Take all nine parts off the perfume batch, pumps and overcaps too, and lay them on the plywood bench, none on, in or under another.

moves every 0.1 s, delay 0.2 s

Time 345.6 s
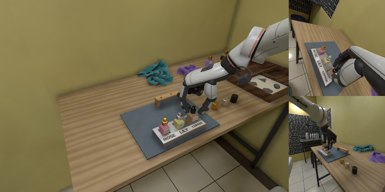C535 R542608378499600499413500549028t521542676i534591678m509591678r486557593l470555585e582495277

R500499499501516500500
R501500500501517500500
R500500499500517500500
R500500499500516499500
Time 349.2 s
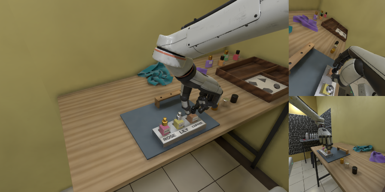C535 R542608378499600501593501537028t521542676i534591678m509591678r486557593l470555585e572497288

hold
hold
Rt500501500i500498500m500497500
Rt500504500i500496500m500495500
Ri500496500m500494500
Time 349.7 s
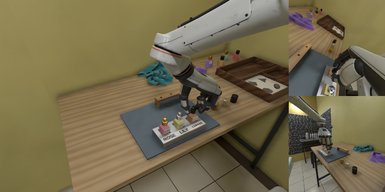C535 R542608378499600500595501531028t521542676i534591678m509591678r486557593l470555585e571497291

Rt500503500i500495500m500494499
Rt500503500i500495500m500494499
Rt500503500i500495500m500495500
Rt500504500i500498500m500496500
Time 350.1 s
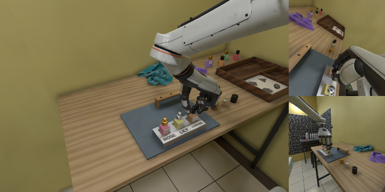C535 R542608378499600500595501531018t521546676i534586678m509585678r486557593l470555585e571497291

Rt500499500i500501500m500496500
Rt501503499i499497499m500499499
Rt501510497i499493498m500497498r500500497l500501497
Rt501512497m500497498r500500496l501500496
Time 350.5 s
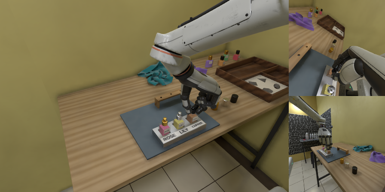C535 R542608378499600500595501531014t521547677i534583678m509580678r486557593l470555585e571497291

Rt501512497m499496498r500500496l501501496
Rt501513497i498493498m499495498r500500496l501501496
Rr500500496
Rt502513496i498492497m500495498r500501496l500501497
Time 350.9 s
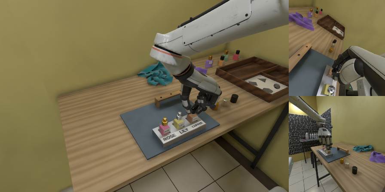C535 R542608378499600500595501531011t521548676i534582678m509579677r486557590l470556581e571497291

Ri499491497r500501496l500501497
Rm500495498r500501496l500501497
Rt502514496i498491497r500501496l500501497
R501500500m500494498l500501497
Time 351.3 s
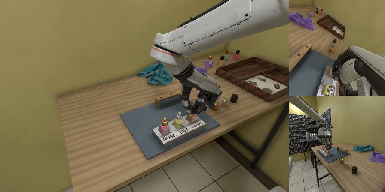C535 R542608378499600500595501531010t521549676i534582678m509579677r486558585l470558576e571497291

Rr499502498
Rt502515496r499502498
hold
Rt501513496m500496498r500502499
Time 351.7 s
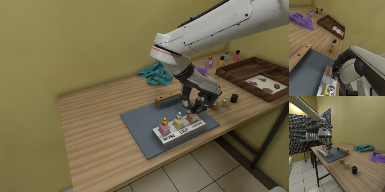C535 R542608378499600500595501531010t521549676i534582678m509578677r486560580l469559573e571497291

R501500500500499500500t501512496i498492497
R501500500500495500500
R500500499500491500500
R501500499501487500500
R501499499501484500500t502514496
R501499499500483500500i499492498
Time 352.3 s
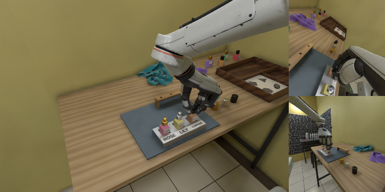C535 R542608378499600500592501538010t521548676i533582678m509578677r486561579l469559572e572497289

R501499499500483500500t502516495i499490497m499495498
R501499499501484501500t501518494i498489496m499494497
R501499499501484501500
R501499499501483500500t501517495
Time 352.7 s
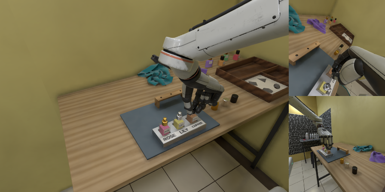C535 R542608378499600500580501560010t522549676i534582678m509578677r486561579l469559572e577496283

R501499499500483500500
R501499500500484500500
R501499500501484501500
R501499500501483501500
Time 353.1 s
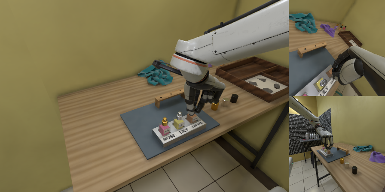C535 R542608378499600500562501578009t521549676i534582678m508578677r486561579l469559572e582495276

R501499499501483500500
R501499500501484500500
R501499500500484501500
R501499500500484501500
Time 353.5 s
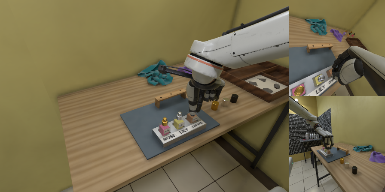C535 R542608378499600500540500591009t521549676i534582678m508578677r486561579l469559572e586496270

R501499500501484501500
R501498500501483501500
R501498500500483500500
R501498500500484500500
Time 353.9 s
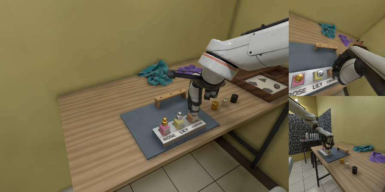C535 R542608378499600500517500599009t521549676i534582678m508578677r486561579l469559572e589497265

R501499500500484501500
R501500500500484501500
R501499500500484501500
R501499500500485501500
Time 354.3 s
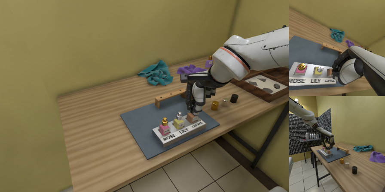C535 R542608378500600499491501600009t521549676i534582678m508578677r486561579l469559572e589497261

R501499500500486501500
R501499500500486501500
R501499500500485501500
R500499500500485501500
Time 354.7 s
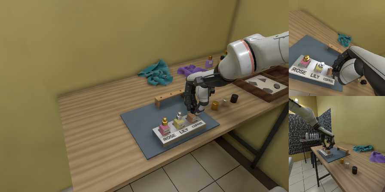C535 R542608378500600499468501595009t521549676i534582678m508578677r486562579l469559572e587497260

R500499500500484501500t500517495i497488496m500495498
R500499500500484501500
R500499500500483500500
R500499500500483500500
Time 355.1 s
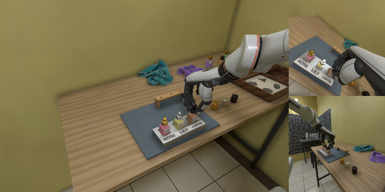C535 R542607378500600500447500585009t521550676i534582678m508578677r486562579l469559572e585497262

R500500500499483501500
R501499500499484501500
R501499500499483501500
R500499500500483501500
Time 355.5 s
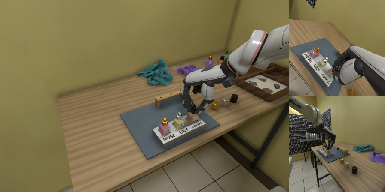C535 R542607378500600500427500568009t520550676i534583678m508578677r486562579l469559572e583496267

R501500500500484500500
R501500499499484500500
R500499500499483500500
R501499500499483500500
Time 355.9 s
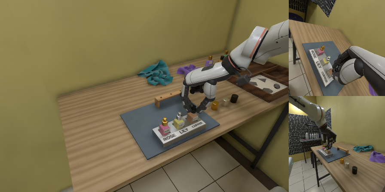C535 R542607378499600500412499548009t520550676i534582678m508578677r486562579l469559572e582495274

R501499500499484500500
R501500500499484500500
R500500500499484500500
R500500500499484500500
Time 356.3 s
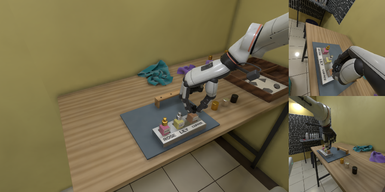C535 R542607378499600500403499524009t520550676i534582678m508578677r486562579l469559572e581496283

R500499499500483500500
R500499499500483500500
R500499500499484500500
R500500500499484500500
